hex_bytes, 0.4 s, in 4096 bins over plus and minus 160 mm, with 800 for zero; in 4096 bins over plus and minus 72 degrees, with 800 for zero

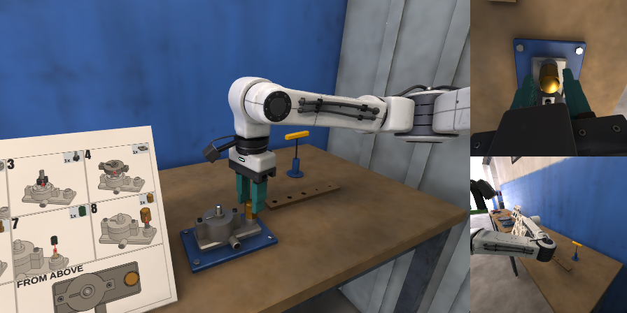R 30 282 435, 0 100 0, 61 0 -79, 38. Base. Camera 364, -1 37 93, 100 2 0

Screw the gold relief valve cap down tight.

8008077BC8008037AE98E800800800
